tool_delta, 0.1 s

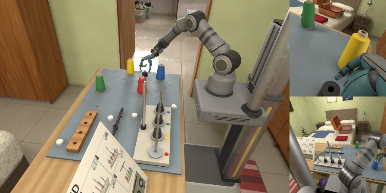R 19 612 1136, -6 88 -47, -99 0 13, 26, tips 13 13 105, 13 66 105, 6 37 62. Base. Camera 662, 2 59 81, 100 -3 0

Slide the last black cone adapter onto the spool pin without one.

R496500510500500500494t500504500i500495500m500500499 B500500500
